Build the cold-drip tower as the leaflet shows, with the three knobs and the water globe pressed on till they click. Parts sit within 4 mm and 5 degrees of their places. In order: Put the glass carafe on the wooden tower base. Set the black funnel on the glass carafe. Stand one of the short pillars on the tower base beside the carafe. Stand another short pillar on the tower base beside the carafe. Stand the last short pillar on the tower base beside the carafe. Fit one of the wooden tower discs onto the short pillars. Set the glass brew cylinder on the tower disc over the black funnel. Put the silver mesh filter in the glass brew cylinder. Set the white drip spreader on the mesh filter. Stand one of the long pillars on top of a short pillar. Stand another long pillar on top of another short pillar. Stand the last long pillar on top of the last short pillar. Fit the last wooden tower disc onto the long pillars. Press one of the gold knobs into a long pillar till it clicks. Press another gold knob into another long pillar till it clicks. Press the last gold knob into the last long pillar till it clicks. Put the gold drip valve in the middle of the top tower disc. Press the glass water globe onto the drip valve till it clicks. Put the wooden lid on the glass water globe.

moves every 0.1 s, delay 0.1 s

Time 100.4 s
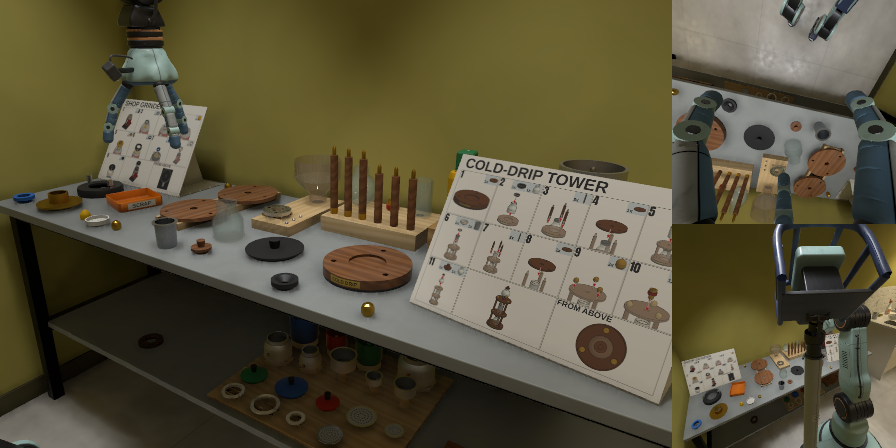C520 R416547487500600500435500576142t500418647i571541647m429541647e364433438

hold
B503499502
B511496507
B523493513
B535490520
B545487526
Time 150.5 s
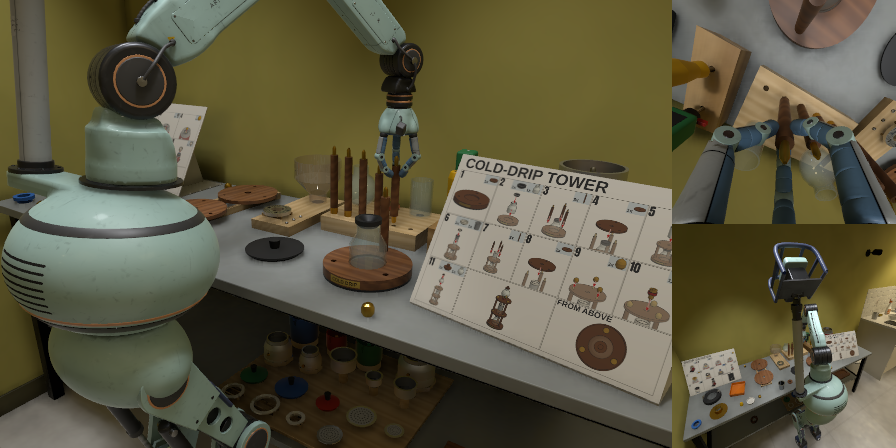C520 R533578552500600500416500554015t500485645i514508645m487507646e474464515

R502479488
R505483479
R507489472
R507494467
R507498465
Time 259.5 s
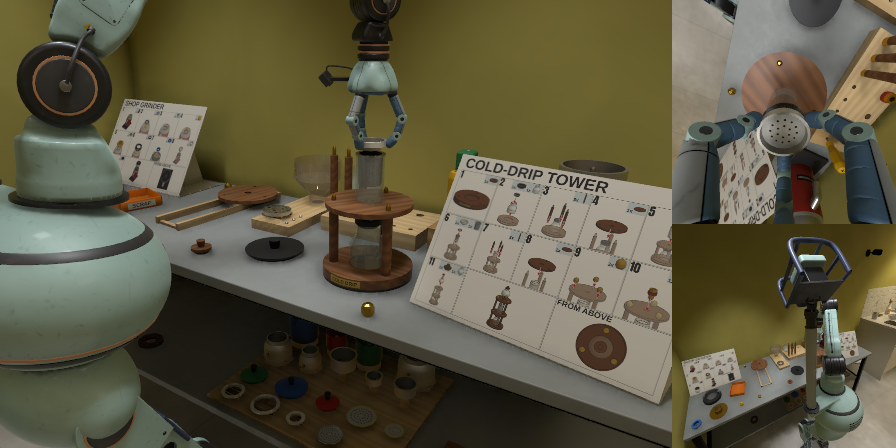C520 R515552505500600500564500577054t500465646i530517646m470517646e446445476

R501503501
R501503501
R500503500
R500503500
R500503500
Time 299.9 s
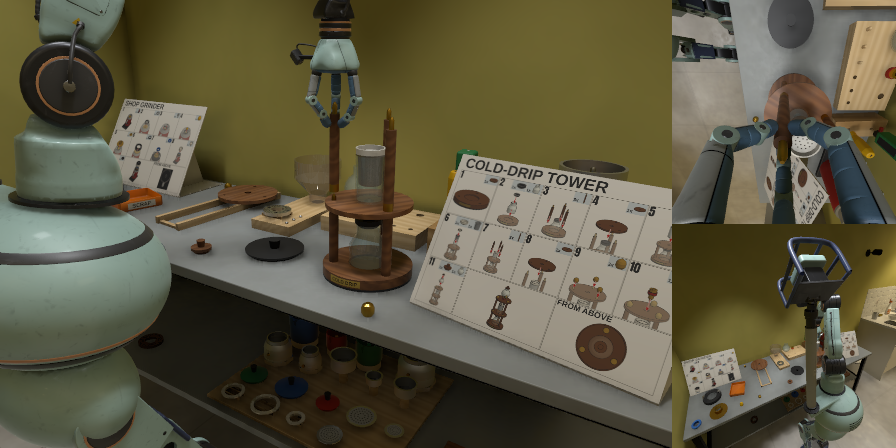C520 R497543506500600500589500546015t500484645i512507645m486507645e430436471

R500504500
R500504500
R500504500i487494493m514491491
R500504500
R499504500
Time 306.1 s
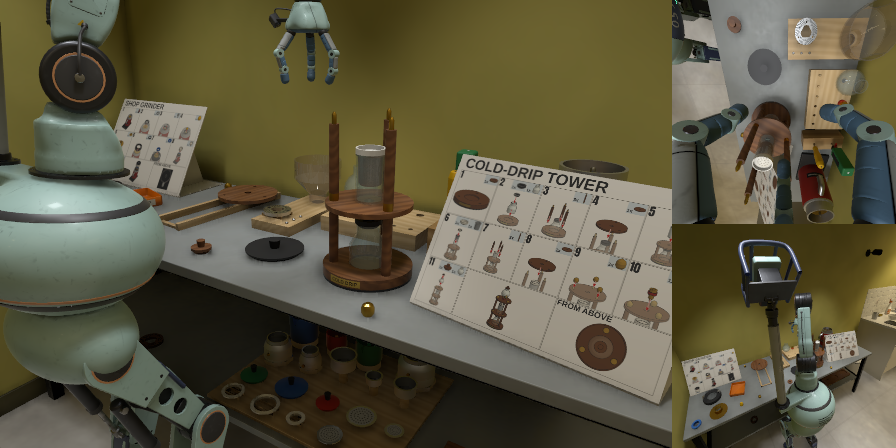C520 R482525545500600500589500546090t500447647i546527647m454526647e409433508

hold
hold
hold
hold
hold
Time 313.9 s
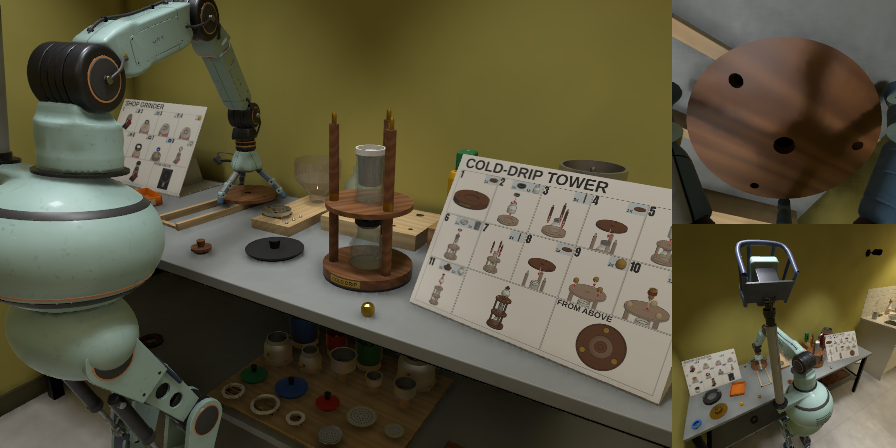C520 R430620632500600500561500579142t500392628i592554631m405555629e413494575

Rt500502502i497498503m502499502
Rt500506504i492495506m508495506
Rt500500501i499499500m499501498
Rt500504502i493496504m503498502
Rt500507504i488493507m509495506
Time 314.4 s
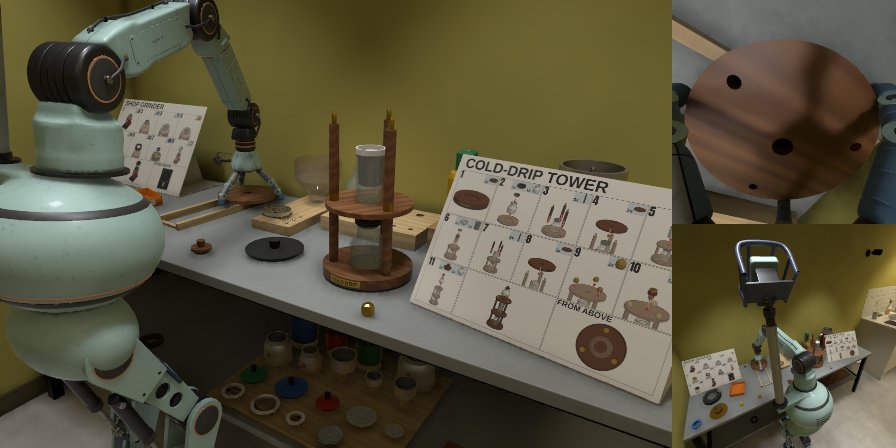C520 R430620632500600500561500579142t500397632i587550635m410552633e413494575

Rt500511505i484491509m513492509
Rm512493508
Rt500511507i483490509m515492509
hold
Ri483490508
hold
Ri484491508
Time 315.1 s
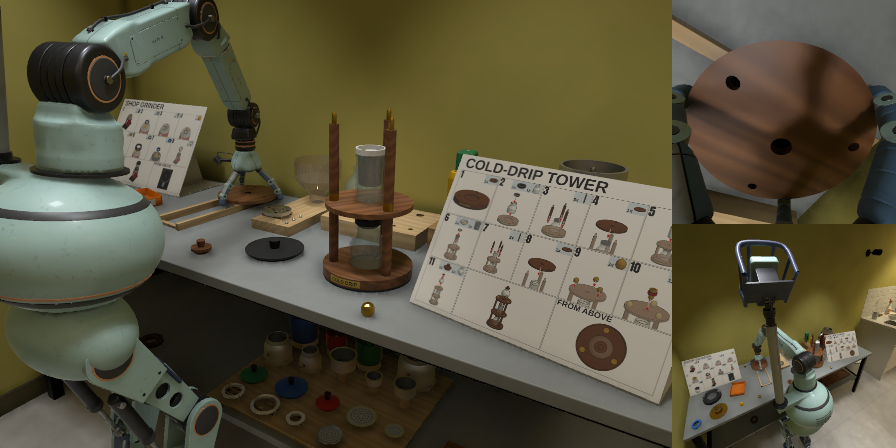C520 R430620632500600500561500579142t500402635i583548637m414550636e413494575

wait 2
R501499499
R501496499
R500492500
R499489499
R499486498500501500500t500510505i487490507m512491508
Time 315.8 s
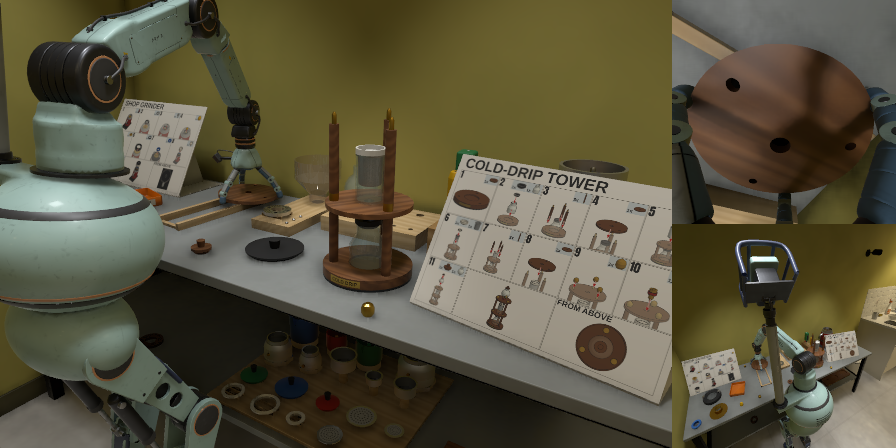C520 R430618632500600500561500579142t500402636i580547639m415550637e413493574

R499484497
R498483493500501501500t500516508i486490507m515489507
R497483489t500496500i510507496m495503497
R495483484499501500500
R501504503500500500500
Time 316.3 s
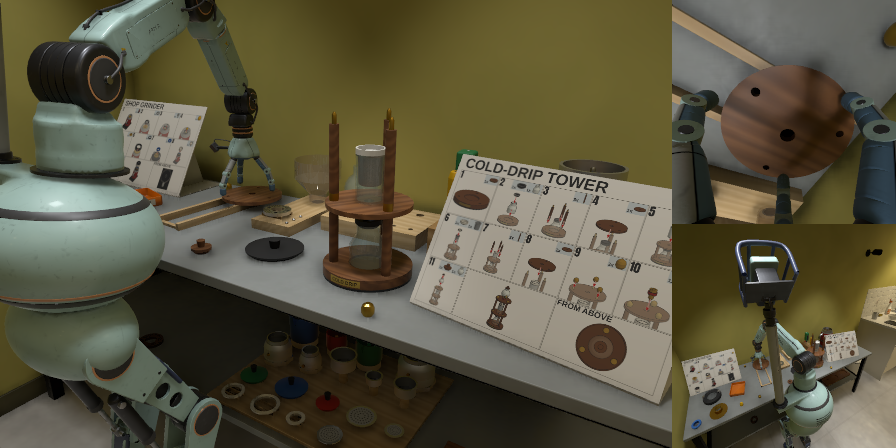C520 R429609628500600501563500578142t500413642i572541645m426542643e412484571

hold
hold
R500499501
hold
R500500500500499500500t500502501i499499500m502500501
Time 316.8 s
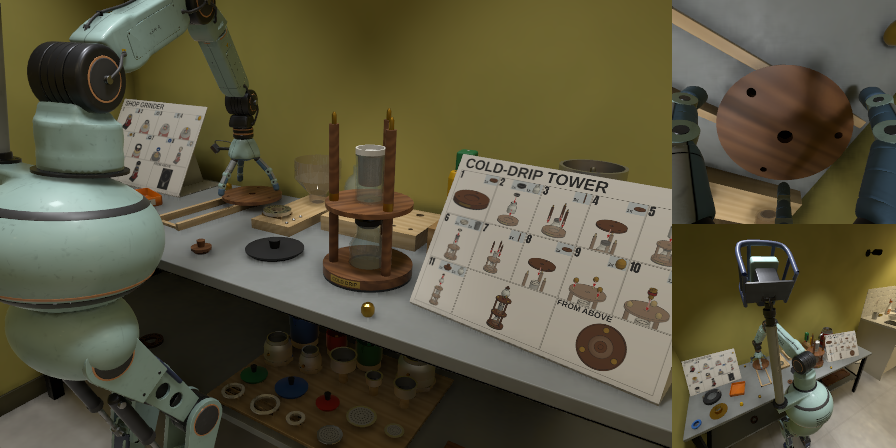C520 R429611629500600501562500578142t500407640i580546640m419546640e412485572

R499499501500496500500
R498498502500493500500
R498498502500491500500
R498498502500491500500i502501499m501499500
R498498502500490500500t500504502i496498502m506496503
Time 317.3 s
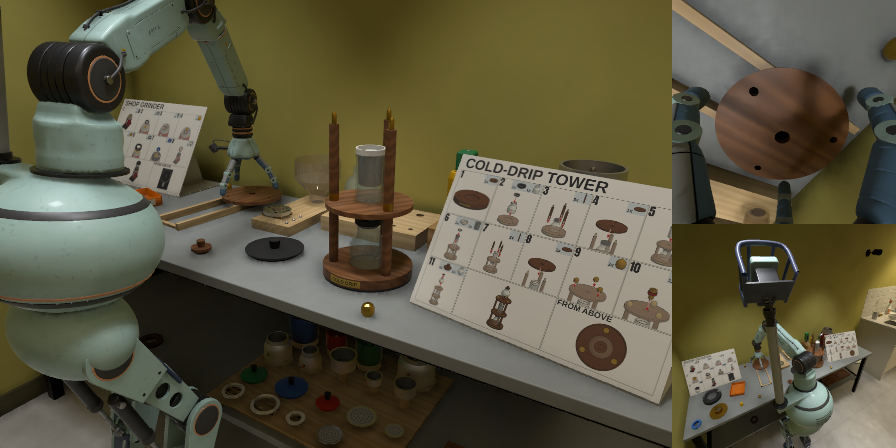C520 R428610630499600501552500585142t500408641i579545640m421546641e412485572

R498497502500488500500t500502502i499499502m502499502
R499498502500487500500
R499499503500488500500t500502502i499499502m501499502
R498499503500487500500t500502501i498499501m502498501
R498498502500486500500i498499501m501499501
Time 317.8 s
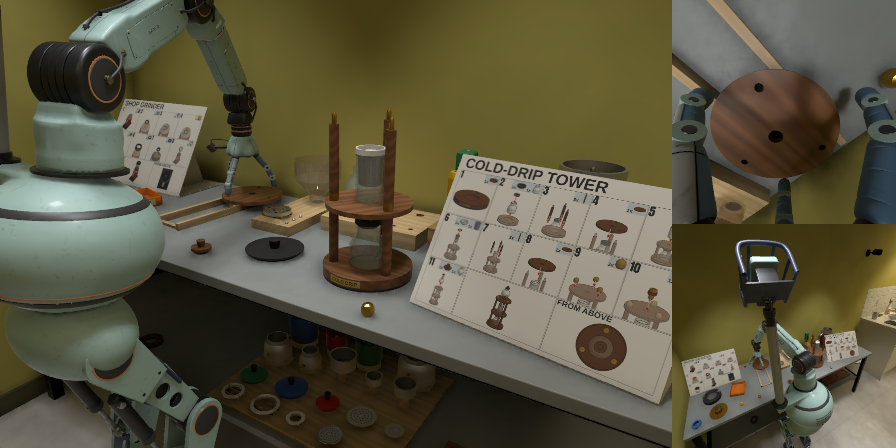C520 R428609631499600501533500594142t500412643i577544643m424544643e411485572

R498498502500485500500t500503501i495497502m505497502
R498499502500485500500t500501500i499500500m500500501
R498499503500485500500t500504502i497499502m503498502
R498499503500484500500t500503502i494497503m503498502
R497499502500484500500t500504503m505497502
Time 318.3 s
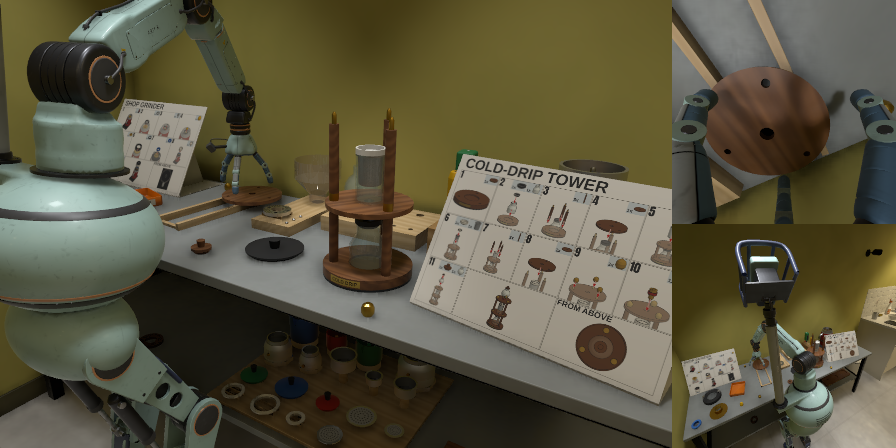C520 R426608633499600500505500600142t500415645i574543644m427542645e410485572

R497500502500485500500t500506502i493496502m504498501
R497500503500484500500t500504500m505497500
R497500503500484500500t500509500i496498500m504498500
R497500503500484500500t500503500i497498500m504498500
R498500503500484500500t500503500i497498500m504498500
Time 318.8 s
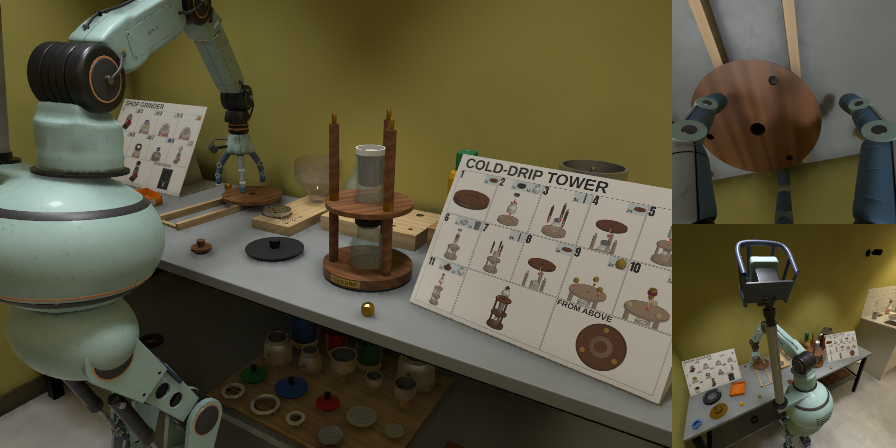C520 R425608634499600500475500597135t500425647i565538647m434538647e409486573

R498500503500485500500t500502500i497498500m504498500
R498501503500486500500t500508500i497498500m503498500
R497501502500485499500t500503500i497498500m503498500
R497501502500486499500t500507500i497498500m503498500
R498501502500486500500t500501499i497498499m503498499
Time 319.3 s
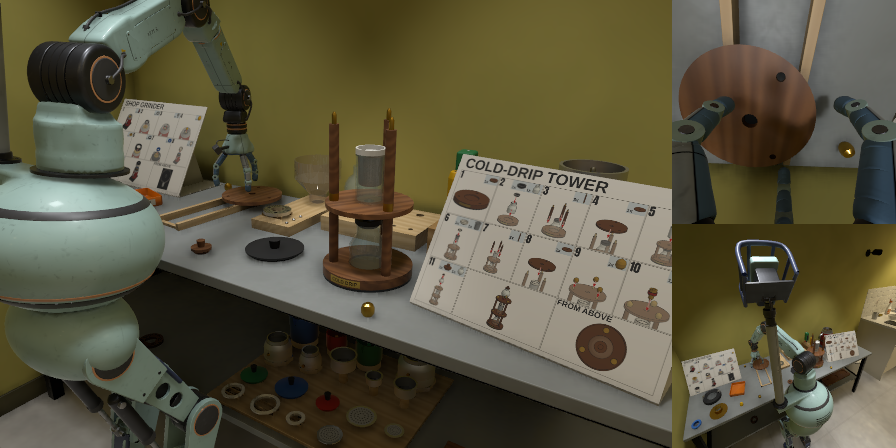C520 R423608636500600500448500585123t500431647i560534647m440535647e408487573

R498501503500487501500t500502500i497498500m503498500
R498501503500488500500t500501500i497498500m504498500
R498502502500488500500t500503500i496498500m505497500
R498502502500489500500t500503500
R498501502500491500500t500503500i497498500
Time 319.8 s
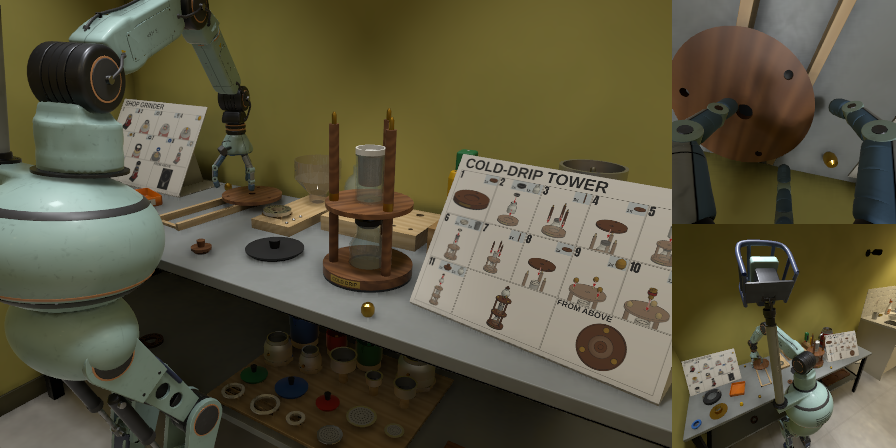C520 R422609637499600500429500570111t500435647i555531647m446531647e408488574

R498501503501491500500t500503500i498499500
R498502503501492500500t500501500i499500500
R498502503500496500500t500503500i493496500m507496500
R498502502t500501500i499499500m502499500
Rt500501500i501500500m499501500
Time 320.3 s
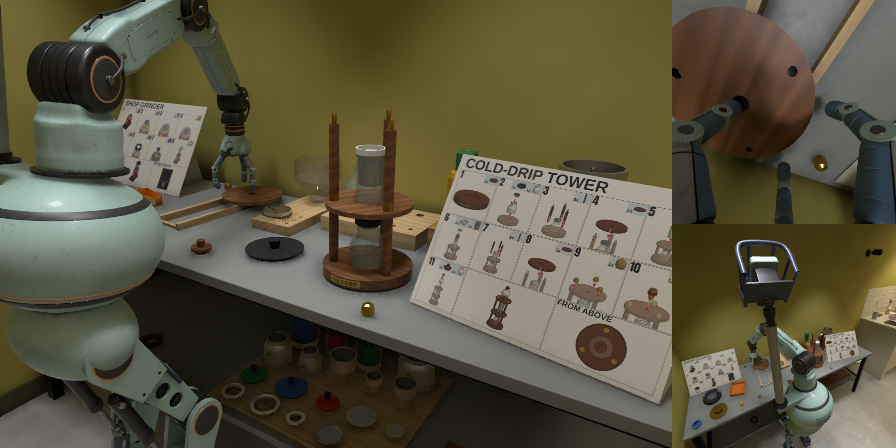C520 R421610638500600500421500561100t500439647i549528647m451528647e407490575

R499501500500499500500i503502500
R500500500
R500500500500500500500
hold
R500502500
R500503500
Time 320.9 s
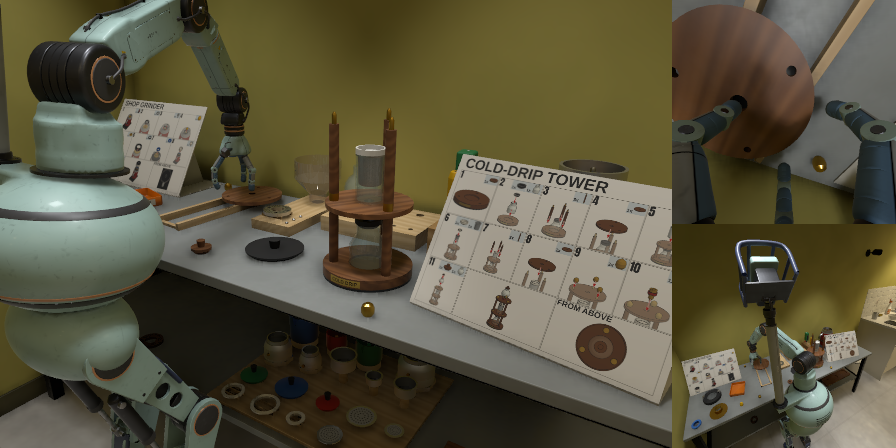C520 R421610638500600500421500561105t500439647i552530647m448530647e407490575

R501503500
R501503500
R500503500
R500503500
R500503500
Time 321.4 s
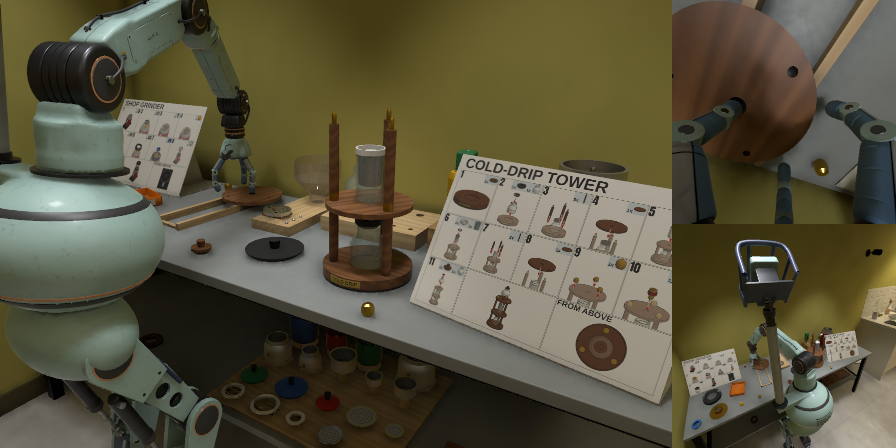C520 R421612638500600500421500561105t500439647i552530647m448530647e407491575

R500503500
R500503500
R500503500
R500504500
R500504500
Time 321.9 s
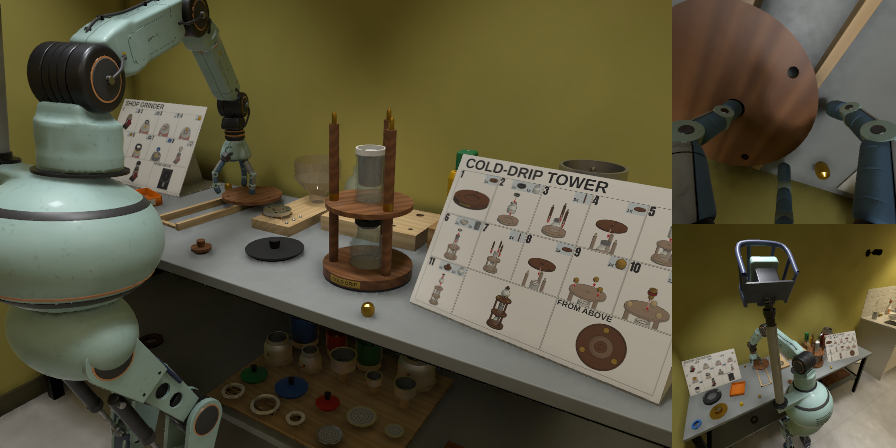C520 R421614638500600500421500561105t500439647i552530647m448530647e407492576

R500504500
R500504500
R500503500
hold
hold
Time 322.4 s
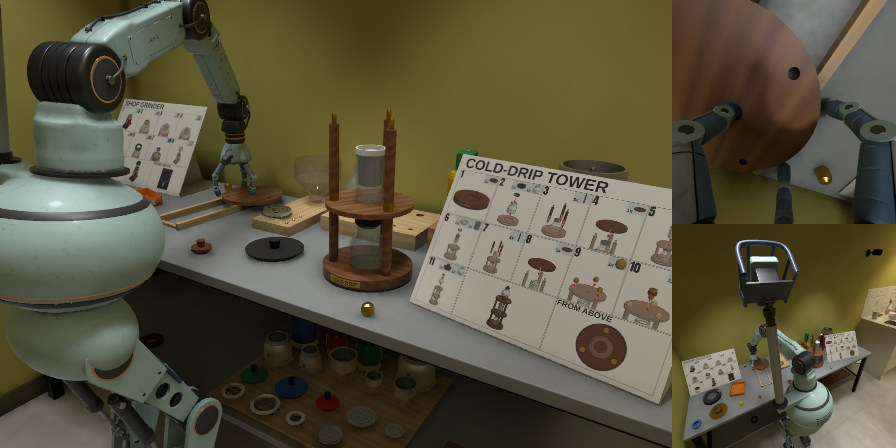C520 R421616638500600500421500561105t500439647i552530647m448530647e407494576

R501500500t500501500i499500500m501500500
R502501499t500505500i497498500m503498500
R502501499t500507500i494497500m506496500
R502500499t500503500i498498500m502498500
Rt500504500i494496500m507496500
Rt500501500i496498500m504498500
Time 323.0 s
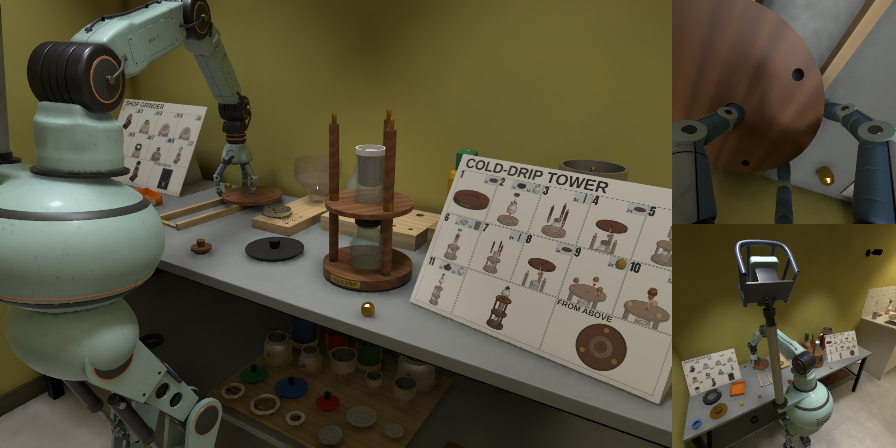C520 R422616638500600500421500561095t500445647i548528647m452528647e408494576

Rt500502500i500500499m501500500
Ri496497500m504497500
Rt500509500i488492499m513492499
Rt500515499i479487497m521487497
Rt500517498i480487496m520487496
Rt500519498i485488497m514487497
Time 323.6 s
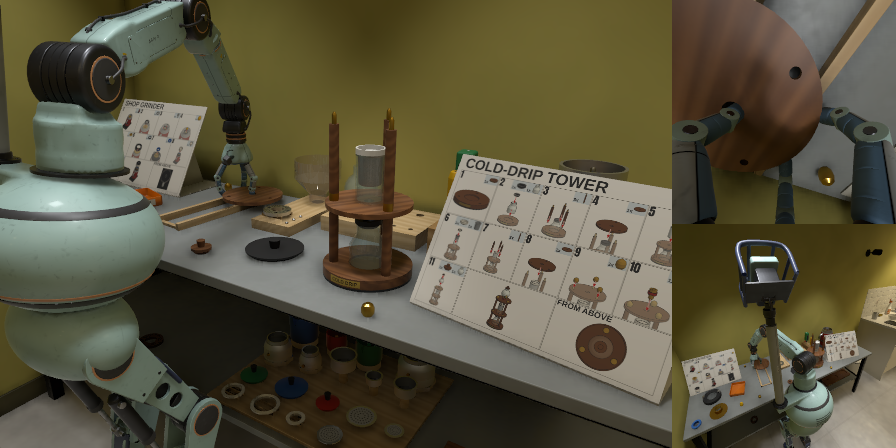C520 R422616638500600500421500561082t500445647i539526646m462526646e408494576

Rt500515498i493488498m506488498
Rt500511500i501490500m499490500
Rt500508500i505492500m495492500
Rt500506500i506495500m494495500
hold
Rt500514499i497492499m502492499
Rt500520499i488488498m512487498
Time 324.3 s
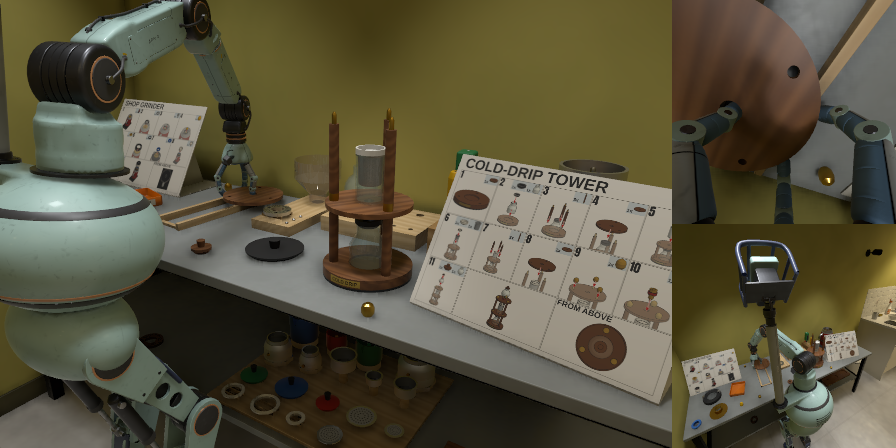C520 R422616638500600500421500561085t500444647i542523646m459523646e408494576

Rt500521498i486486497m514486497
R500499500m513486497
R500496500t500518499m512486497
R500493499i489487498
R500491499t500517499i490487498m510487498
R499489497
R497488495
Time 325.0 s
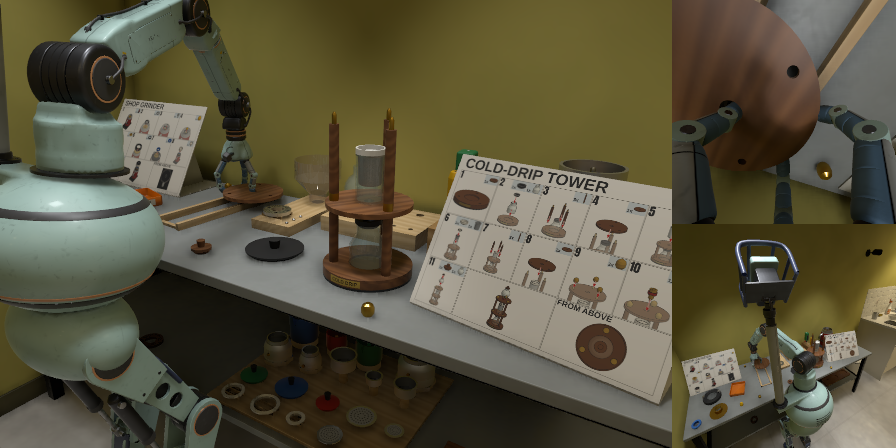C520 R422612637499600500421499561085t500443647i541522646m459522646e408490575

R494489492t500518499m510486498
R491492488
R490494486
R490496484
R491497485t500519499i491486498m510486497
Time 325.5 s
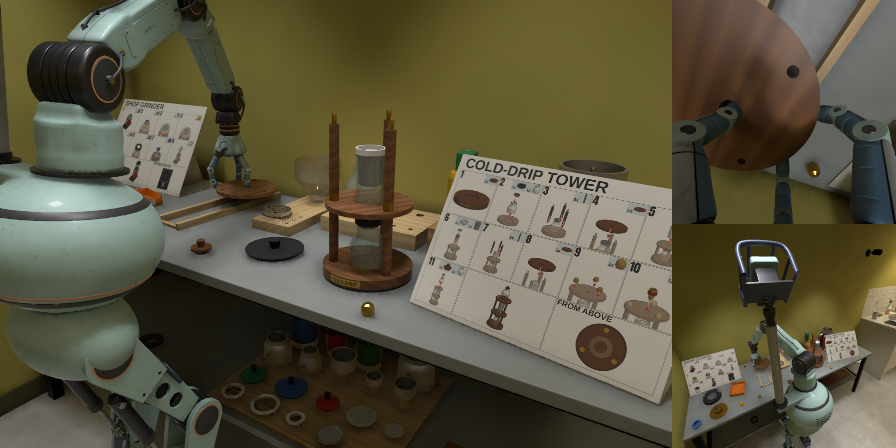C520 R418609632500600501421499561085t500443647i541522646m459522647e406484573

R492497486
R492497487
R493497488
R493497489
R494497491
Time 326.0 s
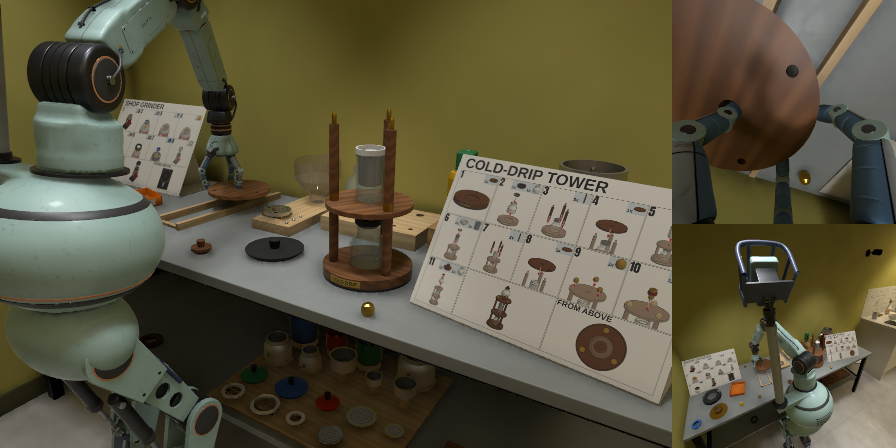C520 R414607624499600500421499561085t500442647i542521647m459522647e405478570

R494497492
R495498492
R495498493
R496498494
R496499495
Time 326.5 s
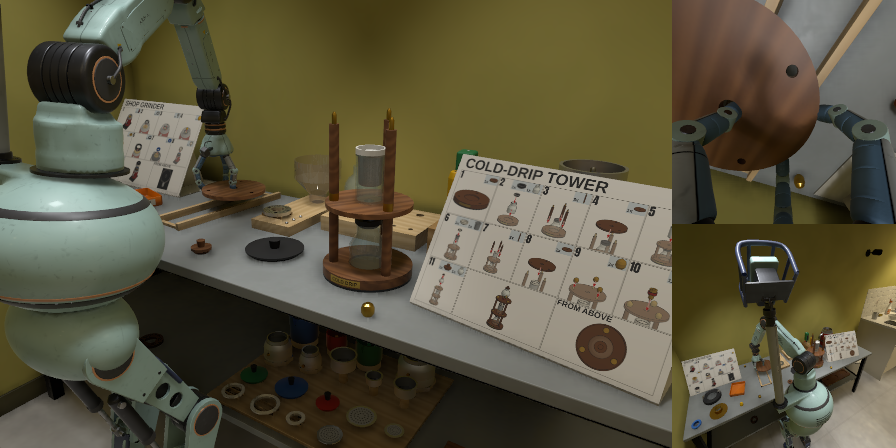C520 R411606620499600500421499561085t500442647i542521647m459522647e403474568

R497499496
R499499497
hold
hold
hold
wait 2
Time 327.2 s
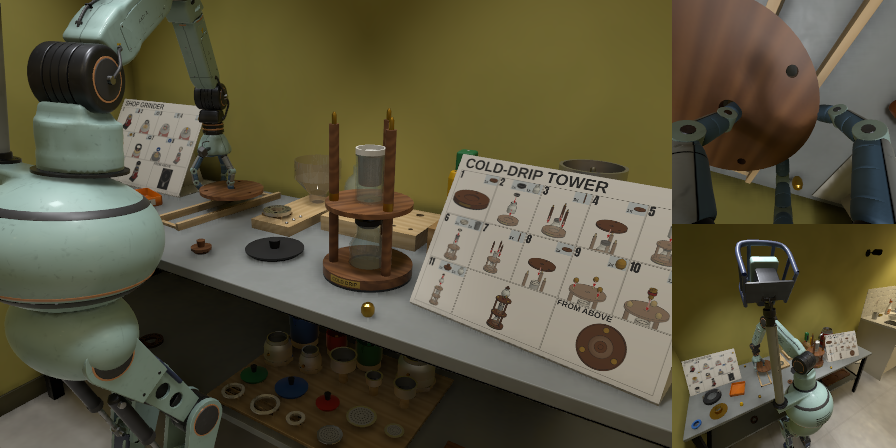C520 R410606619499600500421499561085t500442647i542521647m459522647e403473568

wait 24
R500496499
R502493498
R503490498
R504487497
R505483495499501499500
R507481493499502499500
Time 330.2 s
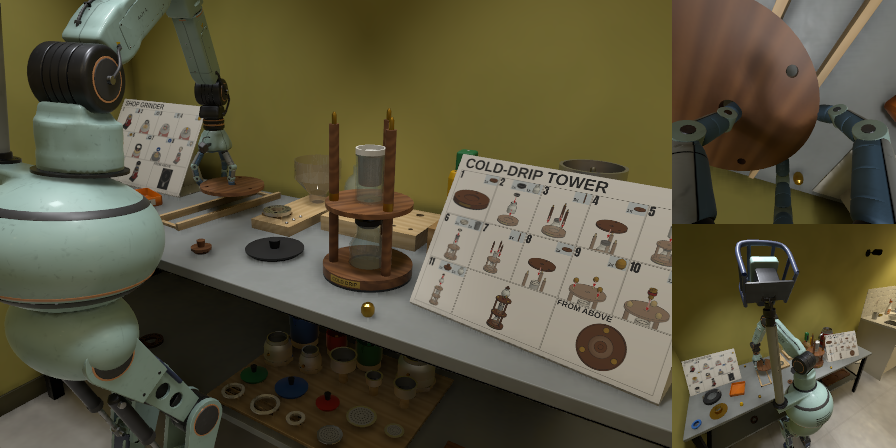C520 R412601617499600500421500561085t500442647i542521647m459522646e403468565

R508478492500502500500
R509474491
R511471490499502500500
R512470490499503500500
R512469488500503500500
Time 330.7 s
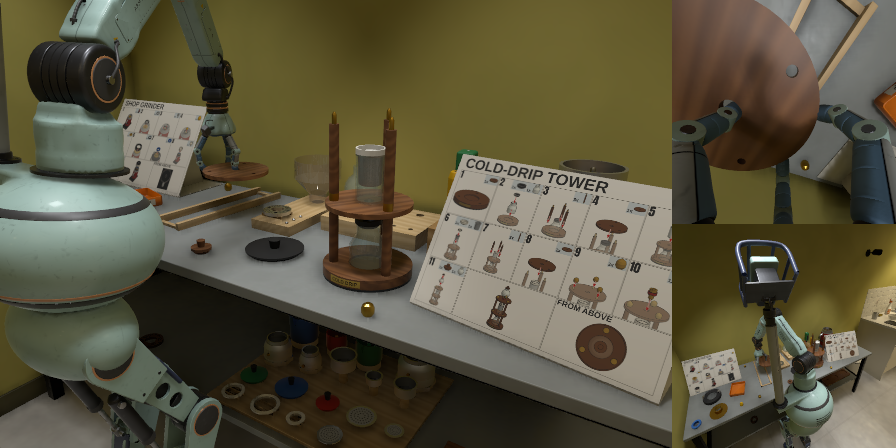C520 R417588613500600500423500564085t500442647i542521647m459521646e404458556

R513468485500503499500
R515470484499503499500
R517472483499503500500
R519474482499504500500
R519476481499504500500
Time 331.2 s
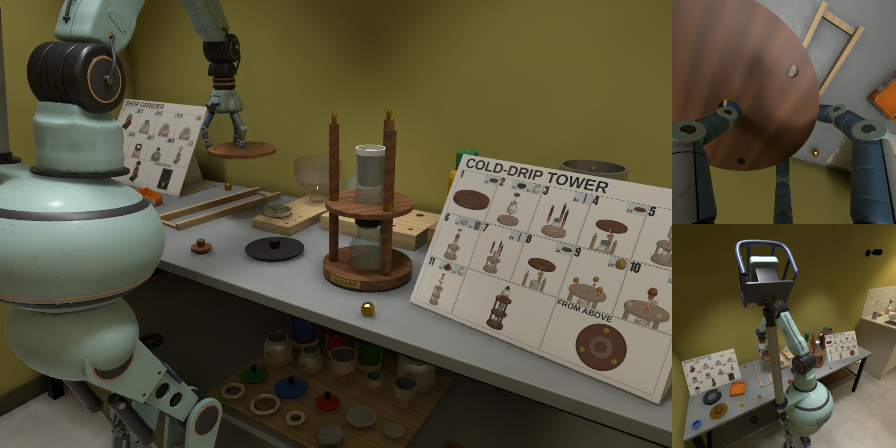C520 R425571604500600500427499568085t500442647i542521647m459521646e405448543

R519477480499503500500
R521477478499503499500
R522477478499504499500
R522478479499504500500
R522479479500504500500
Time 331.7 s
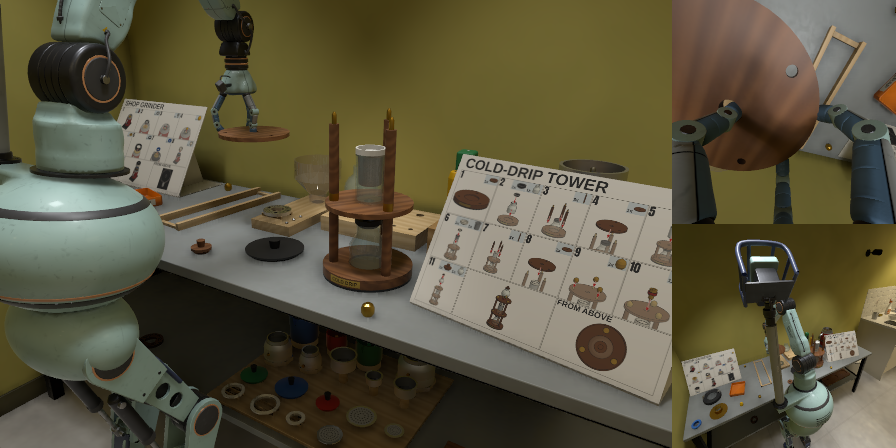C520 R435560594500600500432500573085t500442647i541521647m459521646e406442534

R522479478499504499500
R523478478499504499500
R522478479499504500500
R522478478499504500500
R523478478499504499500
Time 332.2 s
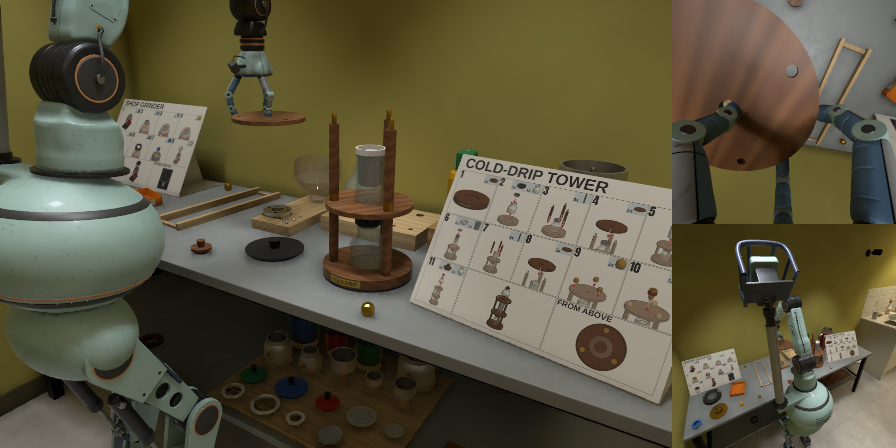C520 R447548582499600500437500578085t500442647i541521647m459521646e406437523

R522479478499504499500
R521479478499504499500
R522479478500504500500
R523479478500504500500
R524482478499504499500
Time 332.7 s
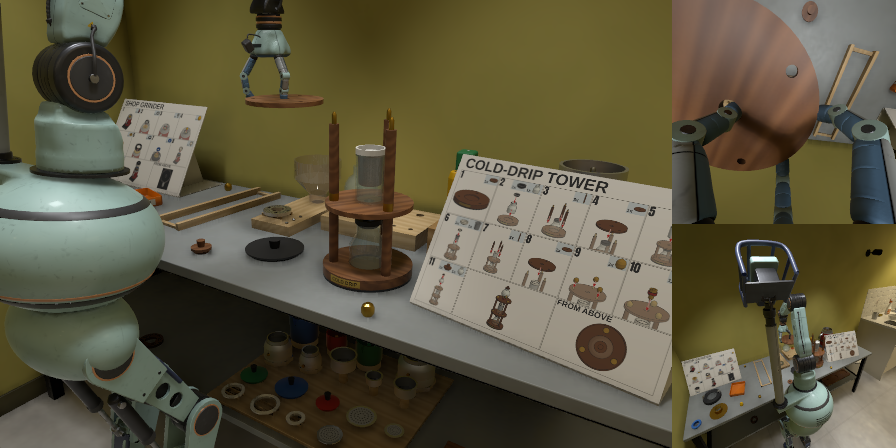C520 R460537570500600500444500583084t500442647i541521647m459521646e405434515

R525484477499503499500
R525486476499503500500
R525489474499503500500
R524493473499503499500
R524495473499503499500t500520498m508486497
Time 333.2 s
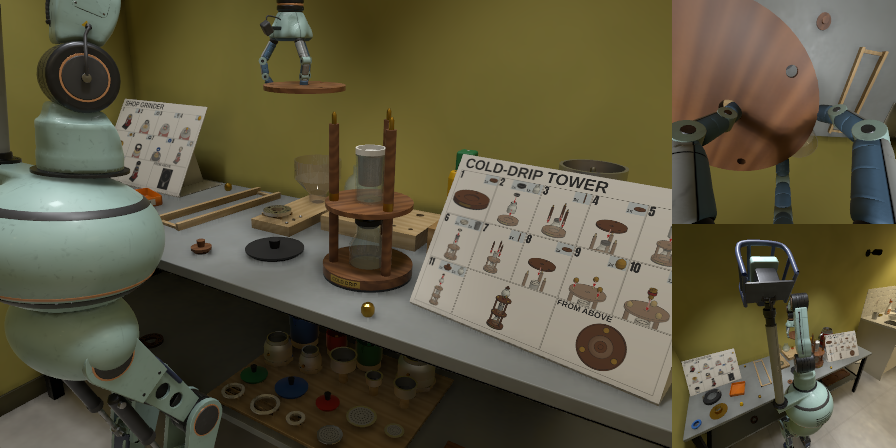C520 R473528557499600500449500586084t500442647i541521647m459521646e407434512

R524498473499503500500
R525500473499503500500
R525500473499502499500
R523499474499502499500
R522500475
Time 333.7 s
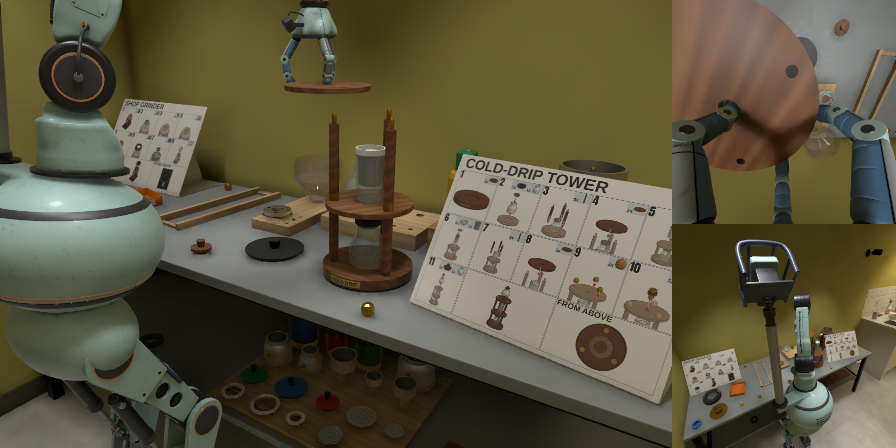C520 R488527541500600500454500589084t500442647i541521647m459521646e413435510

R521501477
R519501479
R517500481
R515500483
R514501484
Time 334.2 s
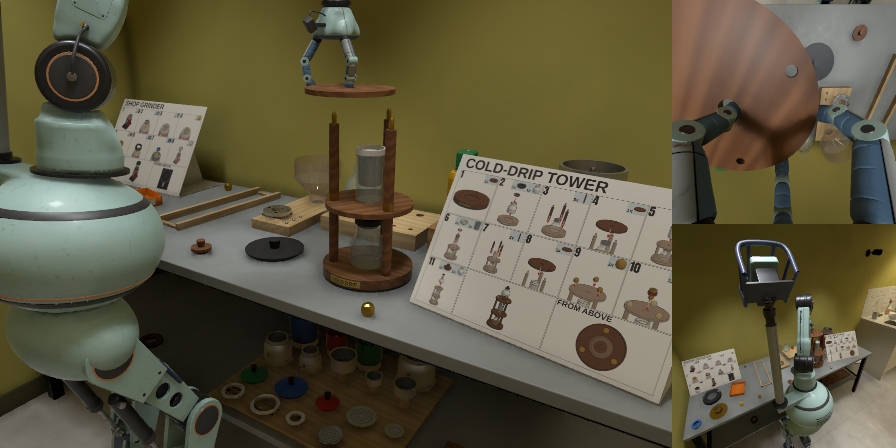C520 R499528529500600499454500589084t500442647i541521647m459521646e420437508

R512502485
R511502487
R509503489
R508504490
R508504491
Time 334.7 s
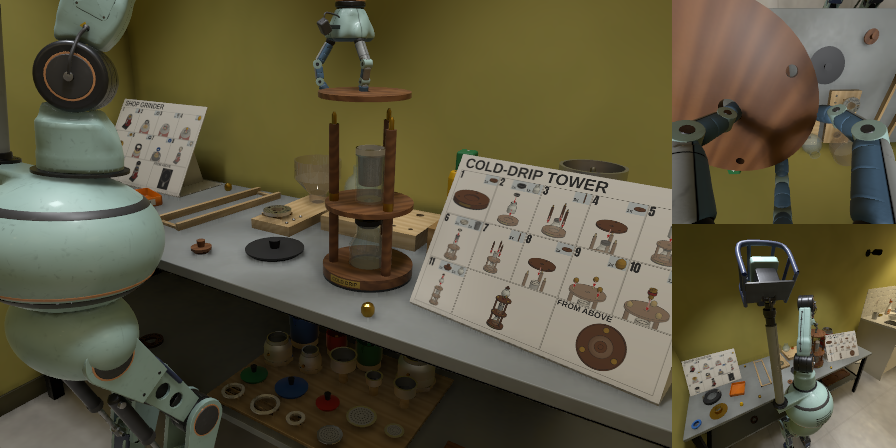C520 R504529522500600499454501589084t500442647i541521647m459520646e424439507

R506505494
R504507496
R502507498
R501506499
R500504500
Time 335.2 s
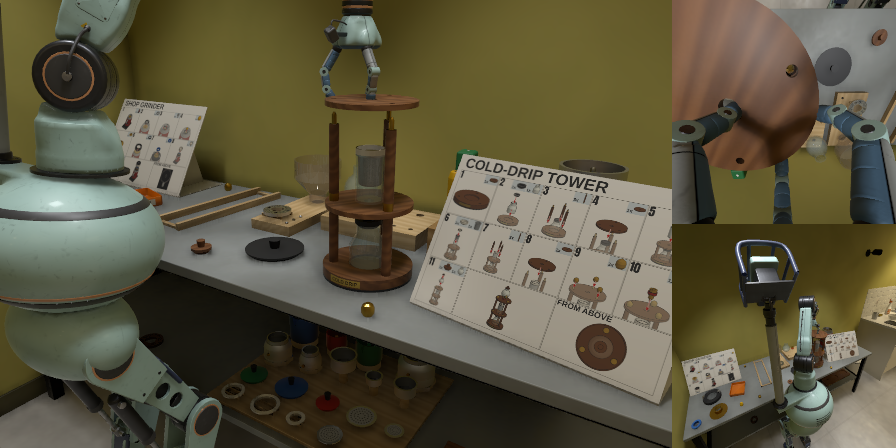C520 R507533519500600499454501589084t500442646i541521647m459520646e427440507

R500502501
hold
hold
hold
R499500499
R499502499
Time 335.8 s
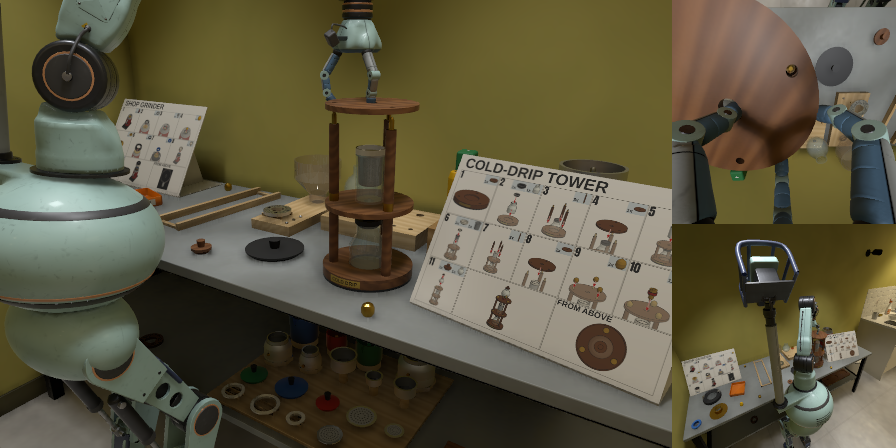C520 R507534520500600499455501589084t500442646i541521647m459520646e427440507

R500503500
R499503500
R499502500
R500503500
R500504500
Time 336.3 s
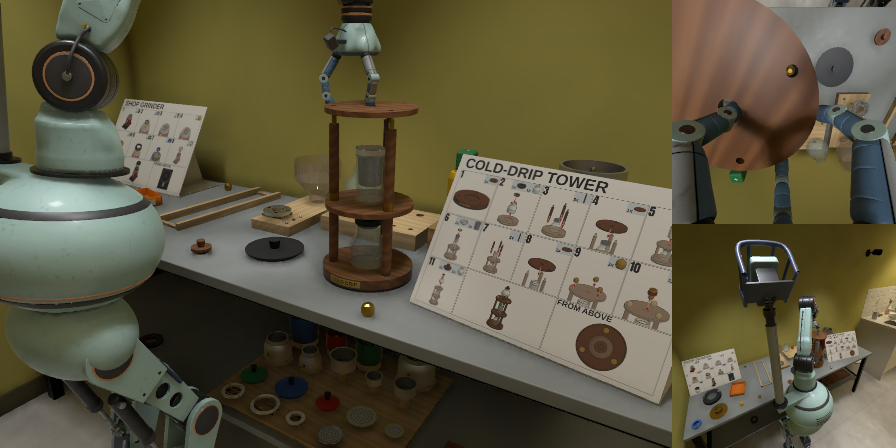C520 R507536519500600499455501589084t500442646i541521647m459520646e427441507

R500504500
R500503499
R500503499
R500503500
R500503500
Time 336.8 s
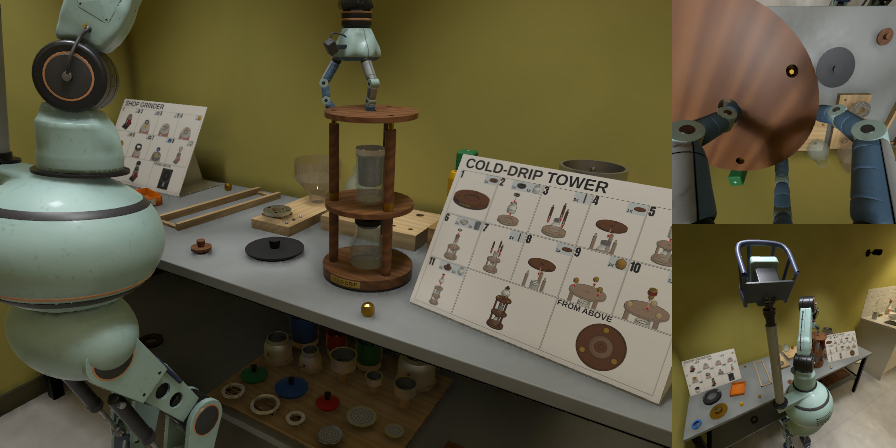C520 R507538519500600499455501589084t500442646i541521647m459520646e428441507

R500504500
R500504500
R500503501
R500503501
R500503500
